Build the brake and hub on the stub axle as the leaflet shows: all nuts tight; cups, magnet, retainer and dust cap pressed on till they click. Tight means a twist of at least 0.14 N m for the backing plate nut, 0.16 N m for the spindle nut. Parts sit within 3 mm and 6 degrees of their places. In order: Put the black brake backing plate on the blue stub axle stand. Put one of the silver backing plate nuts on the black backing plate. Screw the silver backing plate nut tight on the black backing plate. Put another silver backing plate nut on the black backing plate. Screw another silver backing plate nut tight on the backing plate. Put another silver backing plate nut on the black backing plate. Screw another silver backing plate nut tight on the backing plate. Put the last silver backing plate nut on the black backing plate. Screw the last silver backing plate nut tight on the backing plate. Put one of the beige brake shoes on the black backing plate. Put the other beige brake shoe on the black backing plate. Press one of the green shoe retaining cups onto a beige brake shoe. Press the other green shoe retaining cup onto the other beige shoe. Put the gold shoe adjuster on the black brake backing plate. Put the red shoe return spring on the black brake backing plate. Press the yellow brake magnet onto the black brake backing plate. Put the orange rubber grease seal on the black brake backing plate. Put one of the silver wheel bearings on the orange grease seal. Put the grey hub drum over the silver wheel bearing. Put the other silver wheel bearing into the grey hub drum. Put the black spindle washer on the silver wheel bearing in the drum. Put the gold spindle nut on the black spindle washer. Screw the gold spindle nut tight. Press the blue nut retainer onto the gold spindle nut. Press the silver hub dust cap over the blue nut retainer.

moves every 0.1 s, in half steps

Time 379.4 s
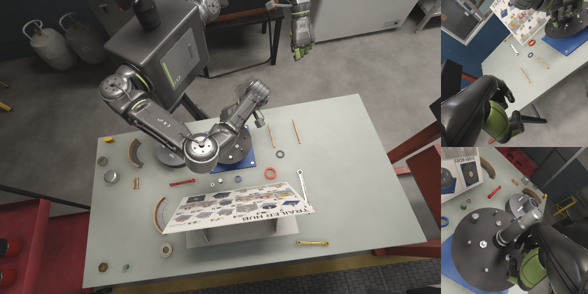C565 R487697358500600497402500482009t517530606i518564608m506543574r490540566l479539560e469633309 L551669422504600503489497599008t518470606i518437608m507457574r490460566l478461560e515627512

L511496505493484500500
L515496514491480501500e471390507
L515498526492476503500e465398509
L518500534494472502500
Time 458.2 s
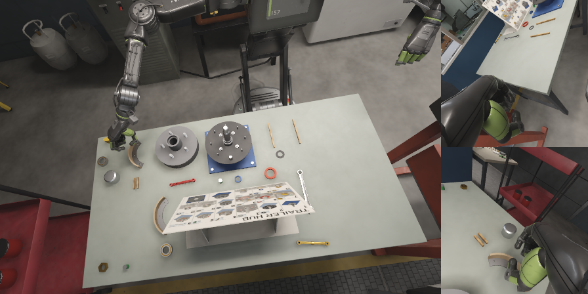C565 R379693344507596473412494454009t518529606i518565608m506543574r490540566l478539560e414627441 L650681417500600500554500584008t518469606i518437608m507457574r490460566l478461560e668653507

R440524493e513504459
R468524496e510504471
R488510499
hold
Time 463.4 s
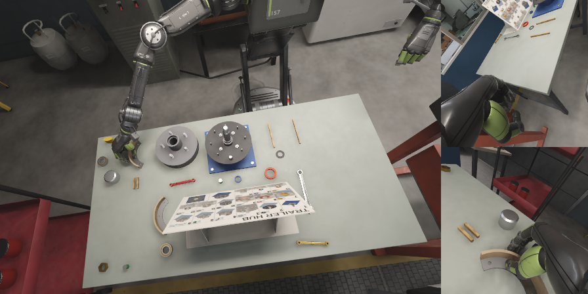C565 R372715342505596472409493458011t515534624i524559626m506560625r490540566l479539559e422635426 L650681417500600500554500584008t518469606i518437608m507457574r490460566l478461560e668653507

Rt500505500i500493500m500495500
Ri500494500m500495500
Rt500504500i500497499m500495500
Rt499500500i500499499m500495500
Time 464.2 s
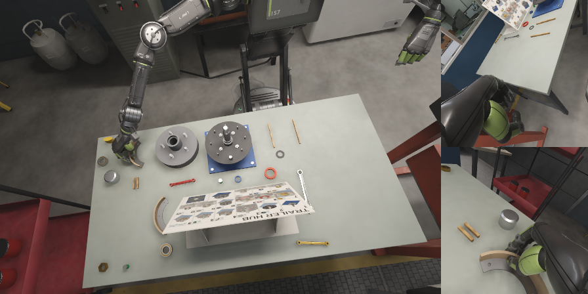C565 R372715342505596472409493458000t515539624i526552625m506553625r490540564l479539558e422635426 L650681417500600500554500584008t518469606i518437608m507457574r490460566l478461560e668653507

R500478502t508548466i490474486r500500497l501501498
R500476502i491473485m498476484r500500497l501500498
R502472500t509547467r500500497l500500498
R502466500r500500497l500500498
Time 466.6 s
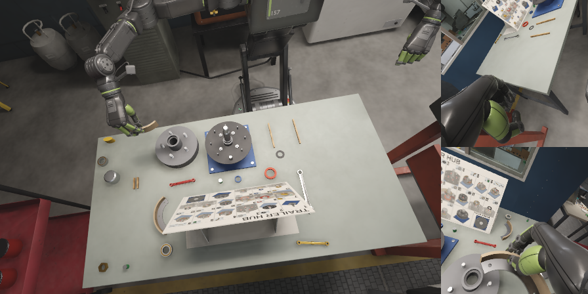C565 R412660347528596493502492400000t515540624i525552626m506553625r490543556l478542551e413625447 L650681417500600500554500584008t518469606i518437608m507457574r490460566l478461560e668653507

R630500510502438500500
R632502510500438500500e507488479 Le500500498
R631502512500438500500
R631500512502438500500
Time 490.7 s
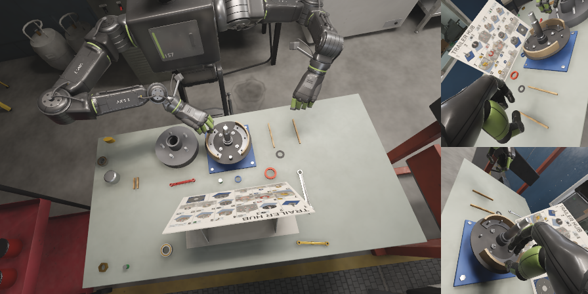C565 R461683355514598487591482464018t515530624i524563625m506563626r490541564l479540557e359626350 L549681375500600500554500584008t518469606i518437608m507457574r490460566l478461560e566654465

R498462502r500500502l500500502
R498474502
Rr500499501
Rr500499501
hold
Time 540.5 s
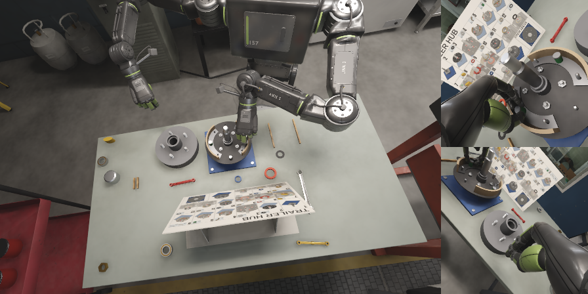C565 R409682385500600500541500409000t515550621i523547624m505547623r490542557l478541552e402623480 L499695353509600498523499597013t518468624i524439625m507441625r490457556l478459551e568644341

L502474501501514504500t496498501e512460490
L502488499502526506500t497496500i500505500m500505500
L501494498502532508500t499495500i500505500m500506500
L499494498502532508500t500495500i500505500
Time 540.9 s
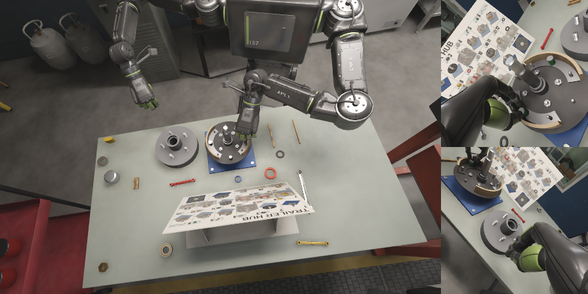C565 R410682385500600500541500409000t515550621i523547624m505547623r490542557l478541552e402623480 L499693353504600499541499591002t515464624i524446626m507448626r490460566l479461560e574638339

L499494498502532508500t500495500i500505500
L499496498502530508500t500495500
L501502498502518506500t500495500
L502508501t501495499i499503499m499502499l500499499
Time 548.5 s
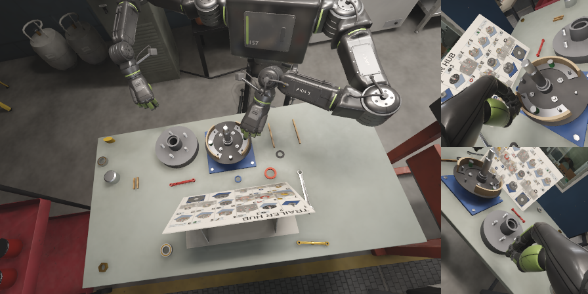C565 R409682385501600500541500409000t515550621i523547624m505547623r490542557l478541552e402623480 L506684351499600500553500585000t515453621i522446625m506447623r490459560l479460554e588633339

L609488474501486502500t500523503i502483501m501481502r500501506l500501504
L619498465501486504500i500487500m500486502e629492535
L617506457501486502500r500499503l500500502e631490547
L609512445501484502500r500500502
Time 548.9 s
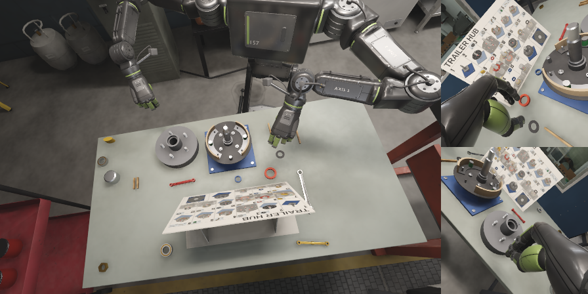C565 R410681385500600500541500409000t515550621i523547624m505547623r490542557l478541552e402623480 L530685342497600500543501590030t515475624i523430625m507430625r490459565l478461558e615632346

L600518435501484502500l500500502
L592524423501486502500l501500501
L585526414501486502500l501500501
L580526410501486502500
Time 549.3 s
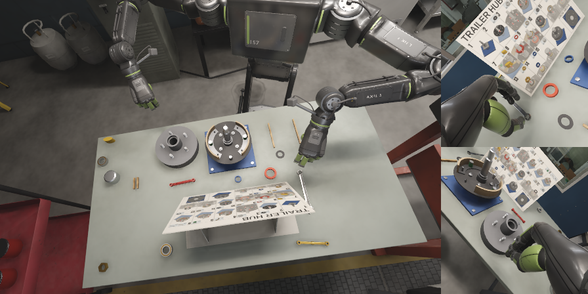C565 R410682385500600500541500409000t515550621i523547624m505547623r490542557l478541552e402623480 L550690325495600501533501595031t515476624i523430625m506430626r490460566l479461559e635633360

L575526409499484502500e535496533
L570528404499484502500e521498521
L562530400499486502500e506502507
L553530397499486502500
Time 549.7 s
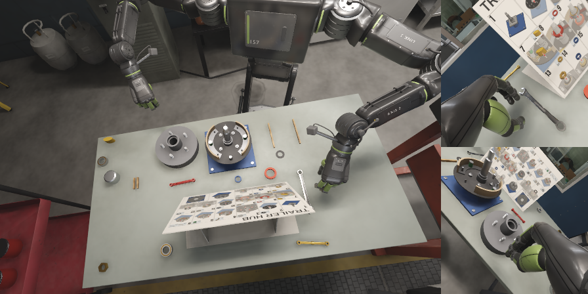C565 R410682385500600500541500409000t515550621i523547624m505547623r490542557l478541552e402622480 L564697304493600500522501598031t515476624i523430625m506430626r490460566l479461559e639632365

L544530393499484502500
L532530390499484504500
L524532391499486504500
L519530394499486502500
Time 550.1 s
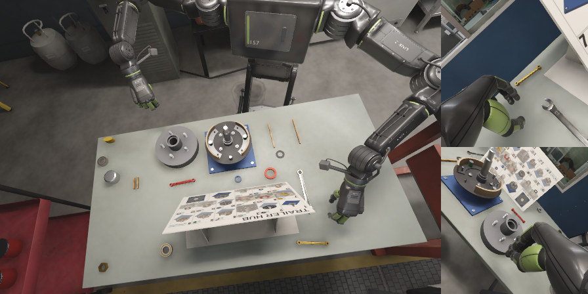C565 R410682385500600500541500409000t515550621i523547624m505547623r490542557l478541552e402623480 L572704280491600500511501599031t515476624i523430625m506430626r490460566l479461559e633636359

L515526404499486502500e444510458
L511520426499490502500
L509512445496492501500
L502506472
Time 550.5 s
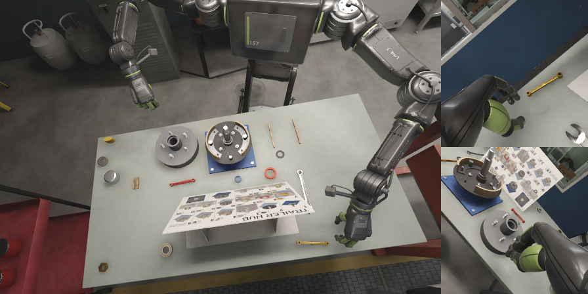C565 R410682385500600500541500409000t515550621i523547624m505547623r490542557l478541552e402623480 L574708265490599498504503600031t515476624i523430625m506430626r490460566l479461559e623638351

L500500492
hold
hold
hold
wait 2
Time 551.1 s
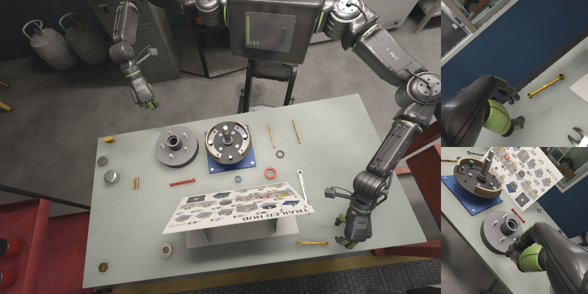C565 R410682385500600500541500409000t515550621i523547624m505547623r490542557l478541552e402623480 L574708264490599497504503600031t515476624i523430625m506430626r490460566l479461559e622638351

L499500502
hold
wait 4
Lt500504501i500495501m499504498
Lt500515502i498483502m499517486
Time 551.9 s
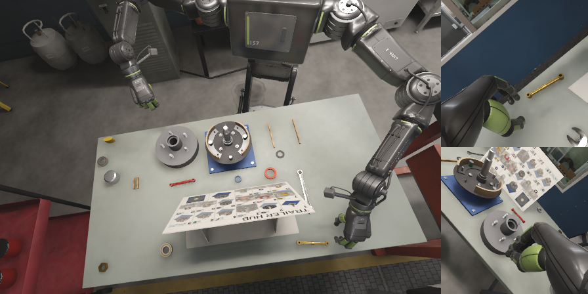C565 R410682385500600500541500409000t515550621i523547624m505547623r490542557l478541552e402623480 L574709265490599497504503600032t515477624i523429626m506431625r490460566l479461559e622638351

Lt500527501i496472501m499523470
Lt500530498i495472497m500519461
Lt500521497i493483496m501510468
Li495493497
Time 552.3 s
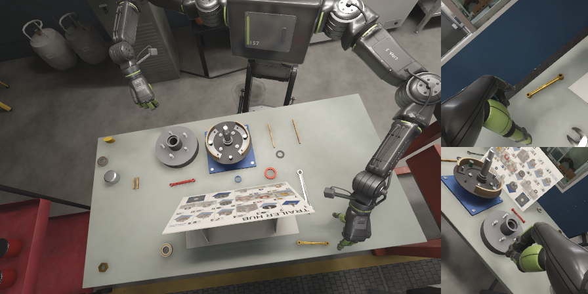C565 R410682385500600500541500409000t515550621i523547624m505547623r490542557l478541552e402623480 L574709265490599497504503600066t515508624i518399625m506456584r490460566l479461559e622638351

Lt500504499m501502493
Lm500499495
hold
Lm500499498
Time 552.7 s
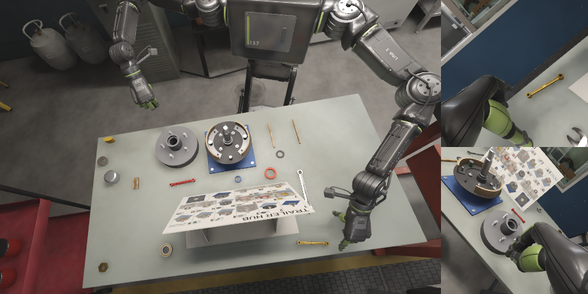C565 R410682385500600500541500409000t515550621i523547624m505547623r490542557l478541552e402623480 L574709265490599497504503600070t515512623i515398625m506456574r490460566l479461559e622638351

hold
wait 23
L495506491t500496501i500504500
L487514479t500489501i500511500
L479520473t500486501
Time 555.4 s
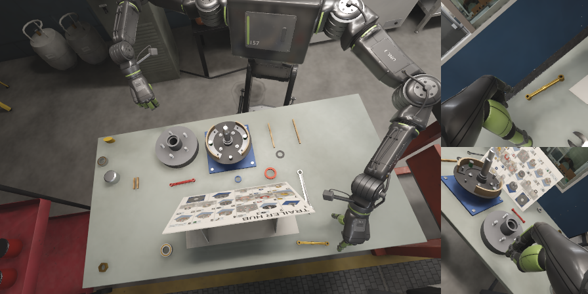C565 R410681385500600500541500409000t515550621i523547624m505547623r490542557l478541552e402623480 L573710262490599497504503600062t515507624i515405627m506456574r490460566l479461559e619640349

L478522473t500487497i500506498
L474522476500500500500t500489492i500508488
L472522481t501488484i501512482
L469522488t501490486i501510485
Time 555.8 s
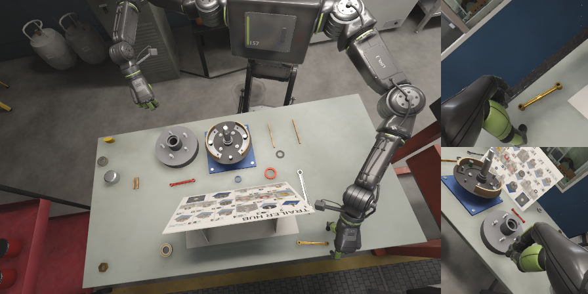C565 R410682385500600500541500409000t515550621i523547624m505547623r490542557l478541552e402623480 L567716256490599498504503600037t516489616i515420615m506456574r490460566l479461559e609644345

L467520495t501489490i501509493
L470512498t501489496i501510499
L477508499t501493499i501505500
L489502499500500500500t500498500i501505500
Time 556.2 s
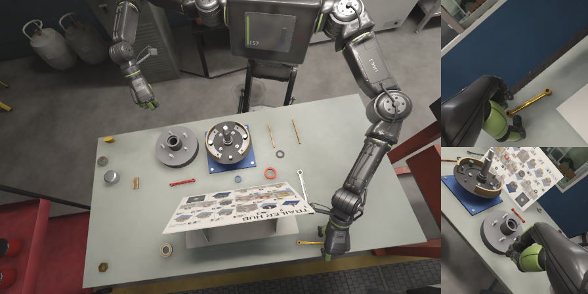C565 R410682385500600500541500409000t515550621i523547624m505547623r490542557l478541552e402623480 L561719255490599497504503600018t517477607i517430608m506456574r490460566l479461559e603646344

hold
hold
Lt500497500
hold
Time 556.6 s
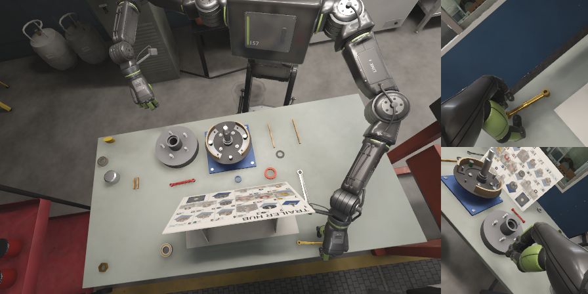C565 R410682385500600500541500409000t515550621i523547624m505547623r490542557l478541552e402623480 L560719255490599498504503600017t517476607i518433608m506456574r490460566l479461559e602646344

Lt501496500
Lt500498499i500504499m500500499r500500499
Li500501500m500501500r499500500
L505498503m500500501r499500500
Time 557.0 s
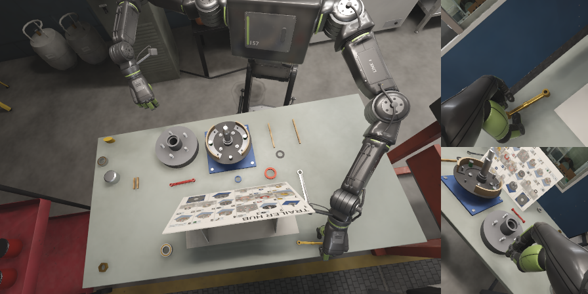C565 R410682385500600500541500409000t515550621i523547624m505547623r490542557l478541552e402623480 L560719255490599498504503600012t517473606i518435608m506457574r490460566l479461559e602646344

Li500498500m500500501
L502498501
Lr501500500
hold
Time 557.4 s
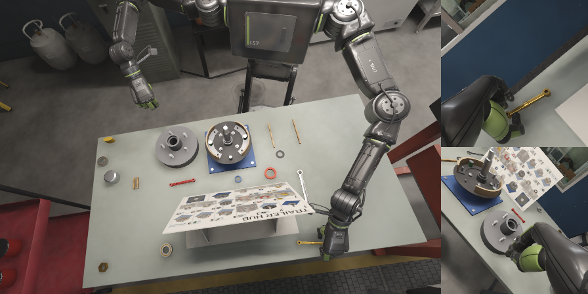C565 R410682385500600500541500409000t515550621i523547624m505547623r490542557l478541552e402623480 L560719255490599498504503600013t517473606i518433608m506457575r490460566l479461560e602646344

hold
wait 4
L502502499
L502506499
L500512500
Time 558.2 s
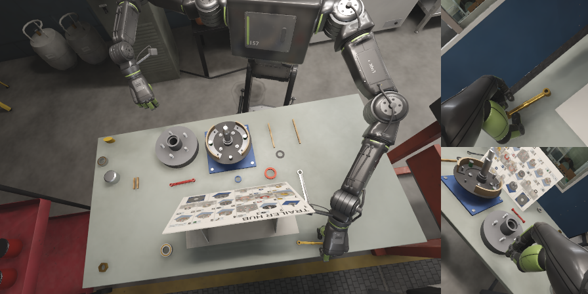C565 R410682385500600500541500409000t515550621i523547624m505547623r490542557l478541552e402623480 L560720255490599498504503600013t517473606i518433608m506457575r490460566l479461560e601647344

L501514502
L502512501
L502510501
L501510502
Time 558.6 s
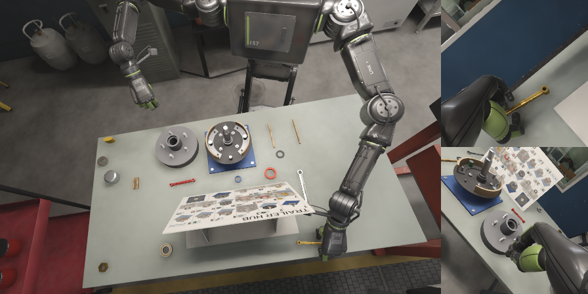C565 R410682385500600500541500409000t515550621i523547624m505547623r490542557l478541552e402623480 L560724255490599498504503600013t517473606i518433608m506457575r490460566l479461560e600649344

L503508503
hold
L502502501t501500501
hold
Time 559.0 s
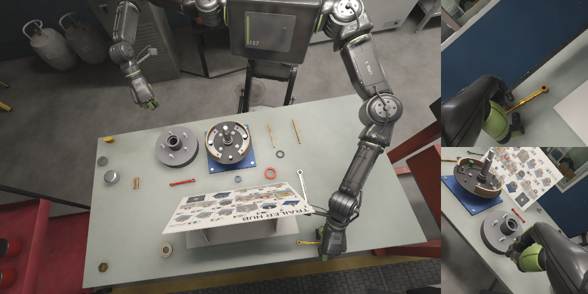C565 R410682385500600500541500409000t515550621i523547624m505547623r490542557l478541552e402623480 L560724255490599498504503600013t517472606i518433608m506457575r490460566l479461560e599649344

hold
hold
Lt500501501
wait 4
Lt500496501i500505500
hold
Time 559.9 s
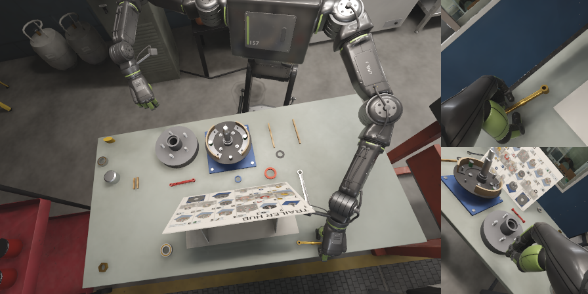C565 R410682385500600500541500409000t515550621i523547624m505547623r490542557l478541552e402623480 L560724255490599498504503600010t517471606i518436608m506457575r490460566l479461560e599649344

Lt500496500i500505500
Li501505500
Lt500498500i500505500
Lt500498501i500505500
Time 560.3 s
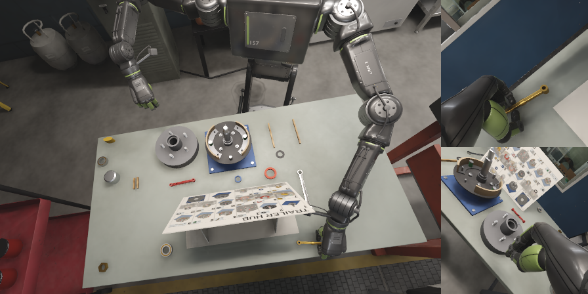C565 R409682385500600500541500409000t515550621i523547624m505547623r490542557l478541552e402623480 L560724255490599498504503600004t517468606i518442608m506457575r490460566l479461560e599649344

L502500501t500497501i500505500
Lt500497501i500505500
Lt501496500i501505500
Lt500501500i500501500
Lt501499499i501502498m500500498r500500499l500500499
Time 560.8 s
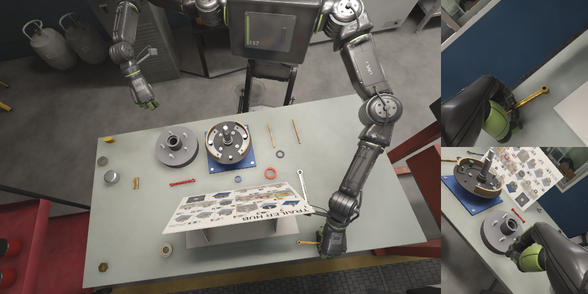C565 R410682385500600500541500409000t515550621i523547624m505547623r490542557l478541552e402623480 L560724254490599498504503600000t517466606i519446608m506457575r490460566l479461560e599649344

Lt501497498i501503497m500500497r500500497l500500497
Li501504498m500500497
Lm500500497r500500497l501500497
Lt500497499m500500497r500500497l501499498
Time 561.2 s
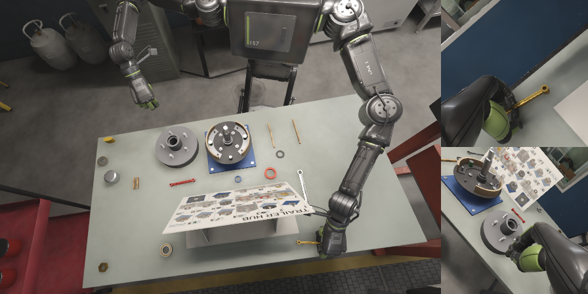C565 R410682385500600500541500409000t515550621i523547624m505547623r490542557l478541552e402623480 L560724254490599498504503600000t518465606i520446608m506456571r491460563l479461556e599649344

Lm500500497l501499498
Lm500500497r499500497l500500498
hold
Lm500500497r500499498l500500498
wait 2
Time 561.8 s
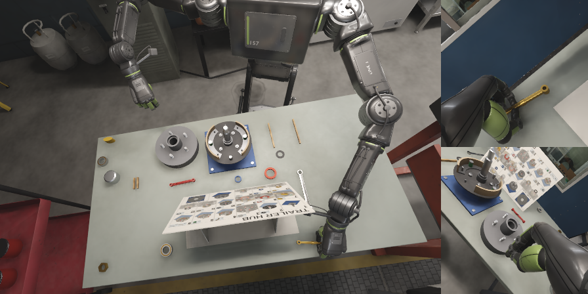C565 R410682385500600500541500409000t515550621i523547624m505547623r490542557l478541552e402623480 L560724254490599498504503600000t518465606i519446608m507456565r490459559l479460553e599649344

Lm500499499r499499499l500499499
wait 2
L502498501
L502496501t501491496i501509495m500500501l500500501
Lt502483491i503516490
L501494502t503477485i505520484
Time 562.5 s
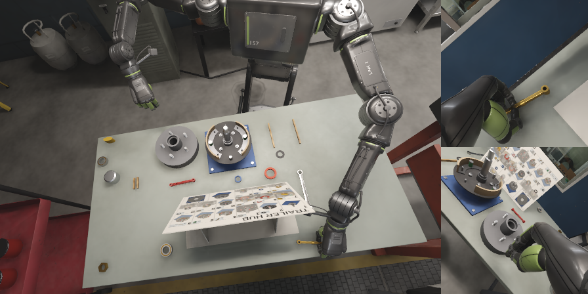C565 R410682385500600500541500409000t515550621i523547624m505547623r490542557l478541552e402623480 L560724254490599498504503600000t518464605i519447607m507456565r490458558l478459553e599649344

L501492502m500500499r500499499l500500499
L502488501t503478486i505521484m500500498r500499498
L502484501
L502480501
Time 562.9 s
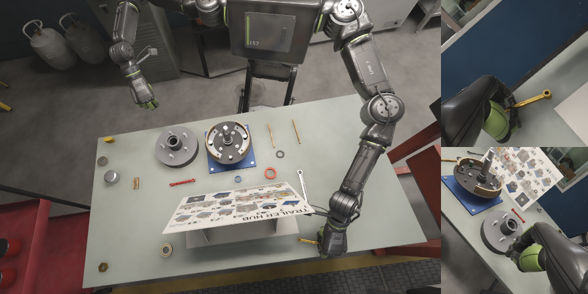C565 R410682385500600500541500409000t515550621i523547624m505547623r490542557l478541552e402623480 L560722254490599498504503600000t516463605i519447608m507456564r490457557l478459552e600648344

L503476503e508482500
L501472504
L501478502
hold
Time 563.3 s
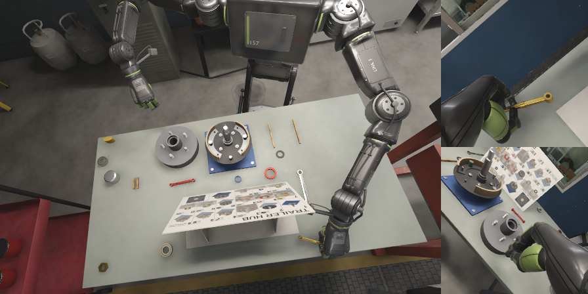C565 R410682385500600500541500409000t515550621i523547624m505547623r490542557l478541552e402623480 L560718255490599498504503600000t515462605i519447608m507456563r490457556l478459552e602645343

hold
hold
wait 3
L502510501
L502522501
